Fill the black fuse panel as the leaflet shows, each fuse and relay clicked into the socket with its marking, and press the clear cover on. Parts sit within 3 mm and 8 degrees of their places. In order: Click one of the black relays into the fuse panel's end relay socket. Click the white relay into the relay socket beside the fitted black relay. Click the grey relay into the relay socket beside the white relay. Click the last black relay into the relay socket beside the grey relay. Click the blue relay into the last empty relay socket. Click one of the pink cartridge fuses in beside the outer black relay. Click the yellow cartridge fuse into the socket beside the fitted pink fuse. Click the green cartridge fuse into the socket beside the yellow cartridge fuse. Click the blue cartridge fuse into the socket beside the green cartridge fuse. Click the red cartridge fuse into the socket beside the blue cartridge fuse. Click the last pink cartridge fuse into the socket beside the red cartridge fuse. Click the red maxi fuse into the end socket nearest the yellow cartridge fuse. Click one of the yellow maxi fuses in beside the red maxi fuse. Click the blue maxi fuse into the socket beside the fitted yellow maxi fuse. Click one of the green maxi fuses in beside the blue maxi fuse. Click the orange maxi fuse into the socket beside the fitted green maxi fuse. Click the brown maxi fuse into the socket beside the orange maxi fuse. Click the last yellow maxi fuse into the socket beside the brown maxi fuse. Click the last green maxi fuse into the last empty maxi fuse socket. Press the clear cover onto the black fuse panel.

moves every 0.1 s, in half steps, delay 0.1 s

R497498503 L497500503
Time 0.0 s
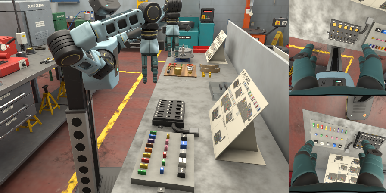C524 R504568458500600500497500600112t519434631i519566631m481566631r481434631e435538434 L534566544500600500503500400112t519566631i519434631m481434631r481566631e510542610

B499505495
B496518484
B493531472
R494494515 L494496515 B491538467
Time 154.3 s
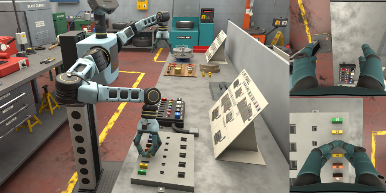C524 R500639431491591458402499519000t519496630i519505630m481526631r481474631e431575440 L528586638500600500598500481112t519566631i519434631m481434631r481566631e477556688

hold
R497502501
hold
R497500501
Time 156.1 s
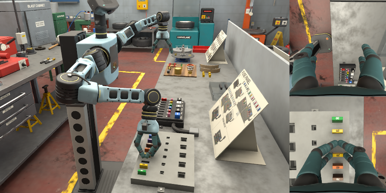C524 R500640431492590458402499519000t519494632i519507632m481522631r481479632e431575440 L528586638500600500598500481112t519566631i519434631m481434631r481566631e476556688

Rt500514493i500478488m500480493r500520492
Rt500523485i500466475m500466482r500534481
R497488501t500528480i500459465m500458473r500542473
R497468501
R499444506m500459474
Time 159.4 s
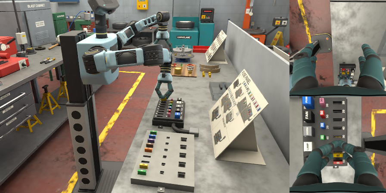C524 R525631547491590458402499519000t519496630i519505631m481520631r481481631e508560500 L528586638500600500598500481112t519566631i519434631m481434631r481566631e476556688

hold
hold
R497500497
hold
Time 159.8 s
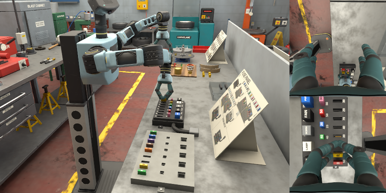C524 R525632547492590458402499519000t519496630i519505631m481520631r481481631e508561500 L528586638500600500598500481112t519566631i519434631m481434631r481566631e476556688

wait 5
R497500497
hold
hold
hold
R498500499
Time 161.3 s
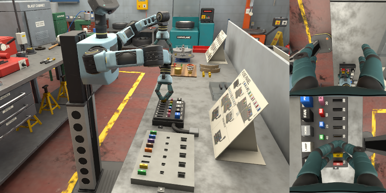C524 R525633547492590458402499519000t519496630i519505631m481520631r481481631e508561499 L528586638500600500598500481112t519566631i519434631m481434631r481566631e476556688

hold
R496502498
hold
hold
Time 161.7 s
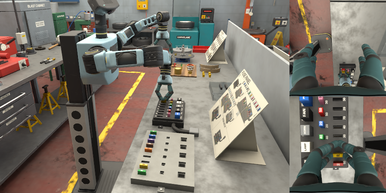C524 R525634547492590458402500519000t519497630i519505631m481520631r481481631e508562500 L528586638500600500598500481112t519566631i519434631m481434631r481566631e476556688

R496508498
R496516498
R499520497
R499520497
R497518497
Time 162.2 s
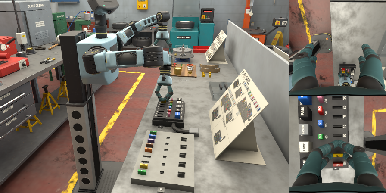C524 R525635547492591458402500519000t519497630i519505631m481520631r481481631e508562500 L528586638500600500598500481112t519566631i519434631m481434631r481566631e476556688

R497514497
R497506497
R499498497
hold
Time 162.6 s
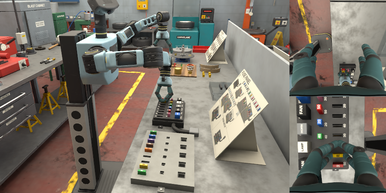C524 R525636547492591459402500519000t519497630i519505631m481519630r481481631e508563500 L528586638500600500598500481112t519566631i519434631m481434631r481566631e476556688

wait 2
Rt500525484m500476489r500524489
Rm500511499r500489499
Rm500510499r500490499
Rm500510499r500490499
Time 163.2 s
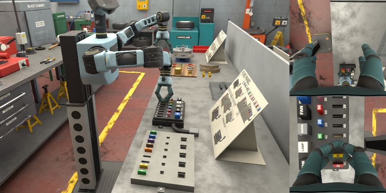C524 R525636547492590458402499519000t519496630i519505631m481521630r481480630e508563500 L528586638500600500598500481112t519566631i519434631m481434631r481566631e476556688

R496498498m500505501r500494501
Rm500499501r500500501
Rm500496501r500503501
hold
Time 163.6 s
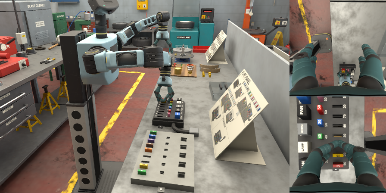C524 R525636547492590458402500519000t519496630i519505631m481530630r481471630e508563500 L528586638500600500598500481112t519566631i519434631m481434631r481566631e476556688

hold
hold
R499482497
R498466495
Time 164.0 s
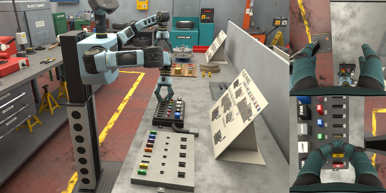C524 R525636547492590458402499519000t519496630i519505631m481526631r481474631e508563500 L528586638500600500598500481112t519566631i519434631m481434631r481566631e476556688

R493452475
R486452451
R477464416
R472482388
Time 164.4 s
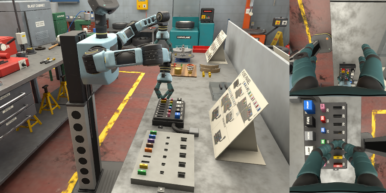C524 R524628542492591458402500518000t519496630i519505631m481526631r481474631e507559496 L528586638500600500598500481112t519566631i519434631m481434631r481566631e476556688

R467496368
R466502361
R463504358e428490384
R462506360
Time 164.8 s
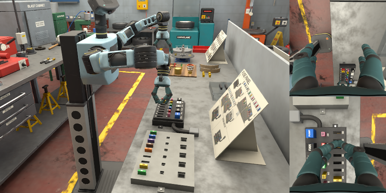C524 R519627520492591459402500518000t519496630i519505631m481526631r481474631e500557476 L528586638500600500598500481112t519566631i519434631m481434631r481566631e476556688

R462506360
R464506360
R465506359
R464508360
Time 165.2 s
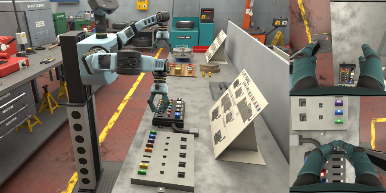C524 R514628496492591459402500518000t519496630i519505631m481526631r481474631e484557457 L528586638500600500598500481112t519566631i519434631m481434631r481566631e476556688

R464512360
R465516365
R468526382
R474536408
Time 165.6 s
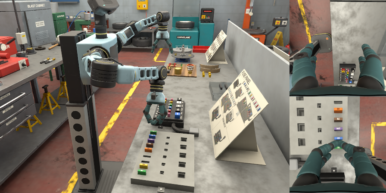C524 R509631473492591459402499519000t519496630i519505631m481526631r481474631e463563444 L528586638500600500598500481112t519566631i519434631m481434631r481566631e476556688

R483542443
R491542470
R496532489
R497522497
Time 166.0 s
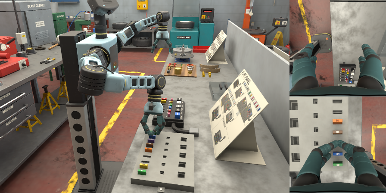C524 R507637463491591459402499519000t519496630i519505631m481526631r481474631e453568441 L528586638500600500598500481112t519566631i519434631m481434631r481566631e476556688

R497514501
hold
R497504501
hold
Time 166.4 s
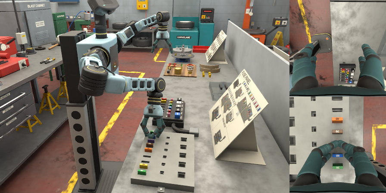C524 R506640463492590458402499519000t519496630i519505631m481526631r481474631e453568441 L528586638500600500598500481112t519566631i519434631m481434631r481566631e476556688

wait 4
R499500502
hold
hold
hold
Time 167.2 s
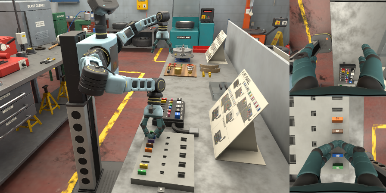C524 R506640464492590458402499519000t519496630i519505631m481526631r481474631e454568441 L528586638500600500598500481112t519566631i519434631m481434631r481566631e476556688

Rt500508497i500475485m500496500r500504500
Rt500500501i500499500
Rm500496500r500504500
Rm500496500r500504500
Rt500502499m500496500r500504500
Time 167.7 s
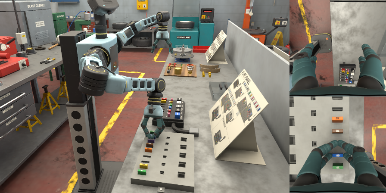C524 R507640464492590458402499519000t519494632i519507632m481522631r481478631e454568441 L528586638500600500598500481112t519566631i519434631m481434631r481566631e476556688

Rt500505498i500493497r500503499
Rt500514493i500479489m500483494r500517494
Rt500523486i500466476m500468484r500532484
R498488499t500529479i500458464m500459474r500541474
R498468499t500528480
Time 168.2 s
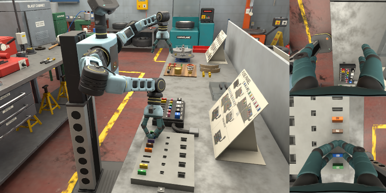C524 R507640464492590458402499519000t519496631i519506632m481520631r481480630e454568441 L528586638500600500598500481112t519566631i519434631m481434631r481566631e476556688

R499444506t500527481r500540475
R500424515
R507422540
R516434574
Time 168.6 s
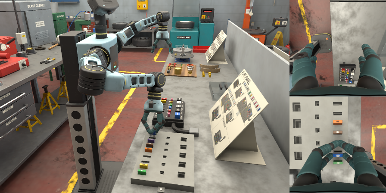C524 R507632464492591458402500518000t519497630i519506632m481519630r481481630e452567441 L528586638500600500598500481112t519566631i519434631m481434631r481566631e476556688

R525454604
R528476623
R528490632e623460559
R527498634e623464575
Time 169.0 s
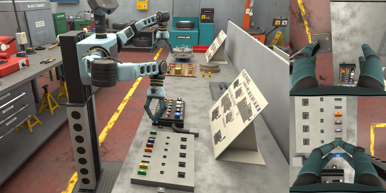C524 R510623479492590458402500518000t519497630i519506632m481519630r481481630e466561445 L528586638500600500598500481112t519566631i519434631m481434631r481566631e477556688

R527500634
R527500636
R528500636
R529502635
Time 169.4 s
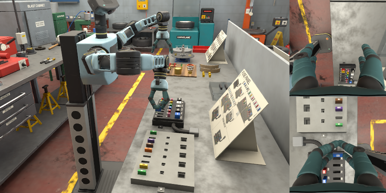C524 R516623505492590457402500519000t519497630i519506632m481519630r481481630e490556463 L528586638500600500598500481112t519566631i519434631m481434631r481566631e476556688

R529504635
R527506634
R523512623
R520522605
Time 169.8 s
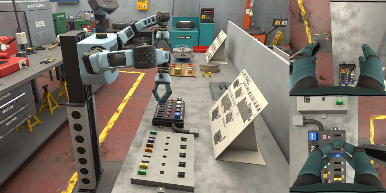C524 R521623524491590457402499519000t519497630i519506632m481519630r481481630e500556478 L528586638500600500598500481112t519566631i519434631m481434631r481566631e476556688

R513530575
R508536543
R501536518e508510523
R498528504e503508508
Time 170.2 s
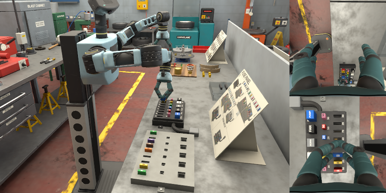C524 R524628539491590457402499519000t519497630i519506632m481519630r481481630e506560491 L528586638500600500598500481112t519566631i519434631m481434631r481566631e476556688

R498518499
R498510499
hold
R498502499
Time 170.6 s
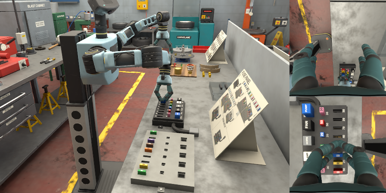C524 R524632540491590458402499519000t519497630i519506632m481519630r481481630e506561493 L528586638500600500598500481112t519566631i519434631m481434631r481566631e476556688

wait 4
R497500497
hold
hold
hold
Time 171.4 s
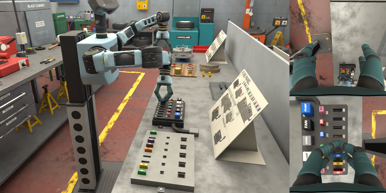C524 R524632540492590458402500519000t519497630i519506632m481519630r481481630e506561492 L528586638500600500598500481112t519566631i519434631m481434631r481566631e476556688

hold
R498502499
R498506499
R498508499
R497508497
R497506497
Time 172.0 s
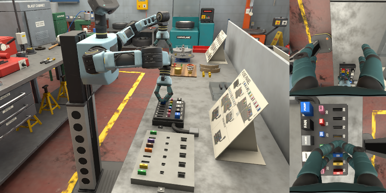C524 R524633540492590458402499519000t519497630i519506632m481519630r481481630e506561493 L528586638500600500598500481112t519566631i519434631m481434631r481566631e476556688

R497504497
hold
R498502499
hold
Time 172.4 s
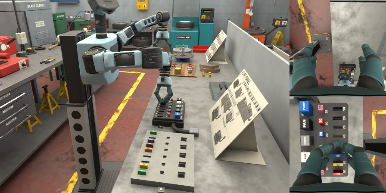C524 R524634540492590458402500519000t519497630i519506632m481519630r481481630e506562493 L528586638500600500598500481112t519566631i519434631m481434631r481566631e476556688

hold
hold
R497508497
R497514497
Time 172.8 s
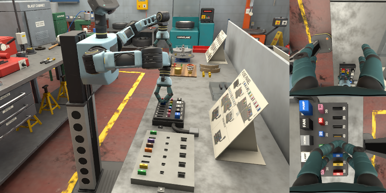C524 R524634540492590458402500519000t519497630i519506632m481519630r481481630e507562493 L528586638500600500598500481112t519566631i519434631m481434631r481566631e476556688

R497520497
R498520499
R499518497
R497514497
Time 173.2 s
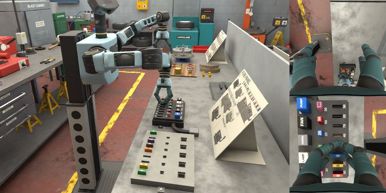C524 R524636540492591458402500519000t519497630i519506632m481519630r481481630e507563493 L528586638500600500598500481112t519566631i519434631m481434631r481566631e476556688

R497504497
R497498497
hold
R497498497
hold
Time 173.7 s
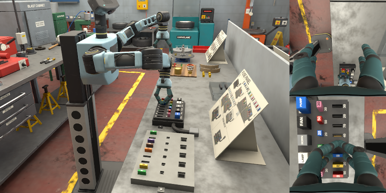C524 R524636540492591458402499519000t519497630i519506632m481519630r481481630e507563493 L529586638500600500598501481112t519566631i519434631m481434631r481566631e476556688

hold
Rt500525484m500498498r500502498
Rm500510499r500490499
hold
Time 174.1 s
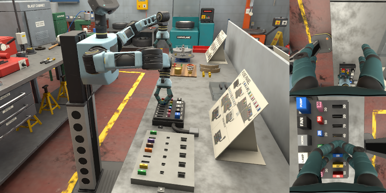C524 R524636540492590458402500519000t519497630i519506632m481520630r481479630e507563493 L528586638500600500598500481112t519566631i519434631m481434631r481566631e476556688

Rm500511499r500489499
Rm500503501r500497501
Rm500498501r500502501
Rr500507502
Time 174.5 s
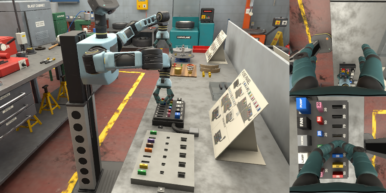C524 R524636540492590458402500519000t519497630i519506632m481530630r481471629e507563493 L528586638500600500598500481112t519566631i519434631m481434631r481566631e476556688

Rm500497501r500505502
Rm500498501r500502501
hold
hold
R498484499
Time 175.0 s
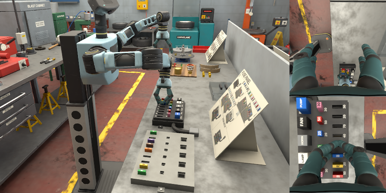C524 R524636540492590458402499519000t519497630i519506632m481526631r481476631e507563493 L528586638500600500598500481112t519566631i519434631m481434631r481566631e476556688

R498466495r500499500
R494454478
R489450456
R480464420
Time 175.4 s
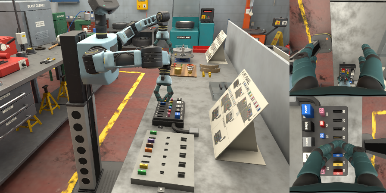C524 R523631538492590458402500518000t519497630i519506632m481526631r481475631e506561491 L528586638500600500598500481112t519566631i519434631m481434631r481566631e476556688

R473480390
R468496373
R464504367
R465508365
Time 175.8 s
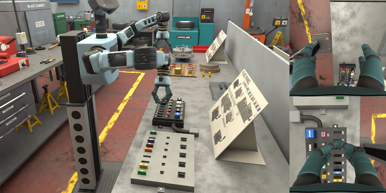C524 R520627520492591459402500518000t519497630i519506632m481526631r481475631e499558476 L528586638500600500598500481112t519566631i519434631m481434631r481566631e476556688

R465508365e413504399
R465508365e403506406
R463508364e394514413
R463512364e384520420
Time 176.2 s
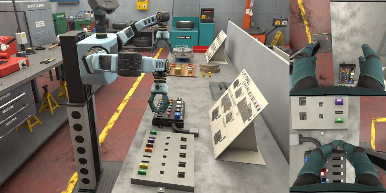C524 R514629497492591459402500518000t519497630i519506632m481526631r481475631e485558457 L528586638500600500598500481112t519566631i519434631m481434631r481566631e476556688

R465518369
R469528389
R476536414
R484542445
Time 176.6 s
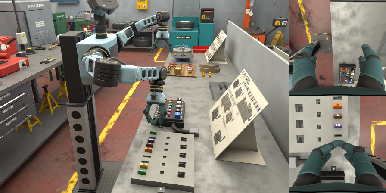C524 R509632476492591459402500519000t519497630i519506632m481525631r481475631e466563445 L528586638500600500598500481112t519566631i519434631m481434631r481566631e476556688

R492540473
R495532491
R496522498
R497514501
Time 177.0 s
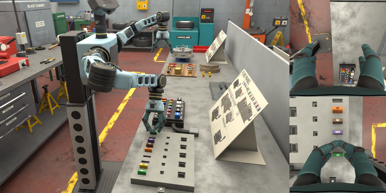C524 R508639471491590458402499519000t519497630i519506632m481525631r481475631e461566443 L528586638500600500598500481112t519566631i519434631m481434631r481566631e476556688

R498508499
hold
R498502499
hold
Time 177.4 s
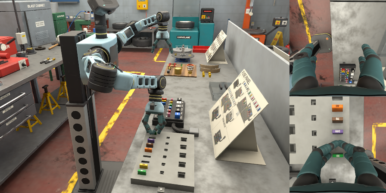C524 R508640471492590458402499519000t519497630i519506632m481525631r481475631e461566443 L528586638500600500598500481112t519566631i519434631m481434631r481566631e476556688

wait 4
R497498501
hold
hold
R499500502t500499501i500495498m500495500r500506500
Ri500498499
Rm500495500r500506500
Rm500495500r500506500
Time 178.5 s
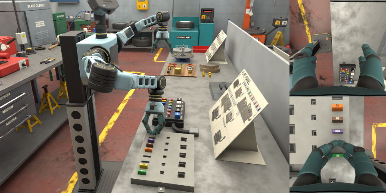C524 R508640472492590458402499519000t519494632i519507632m481522631r481479631e462566443 L528586638500600500598500481112t519566631i519434631m481434631r481566631e476556688

Rt500509496i500486494m500489497r500511496
Rt500518490i500472483m500474489r500526488
Rt500526482i500461469m500461477r500539476
Rt500528480i500458464m500458473r500541473
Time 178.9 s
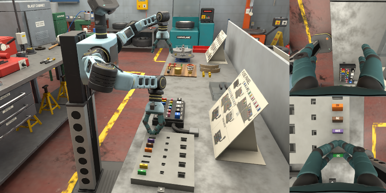C524 R508640472492590458402499519000t519496631i519506632m481521631r481481631e462566443 L528586638500600500598500481112t519566631i519434631m481434631r481566631e476556688

R497488501
R497470501
R498446504m500459474
R502426512
